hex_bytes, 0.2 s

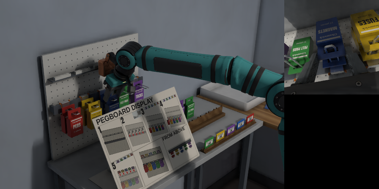R -118 609 1392, -34 87 36, -72 1 -69, 53. Camera 1672, 0 40 92, 100 0 0

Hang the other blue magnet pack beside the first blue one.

8047FE8048008008006C5
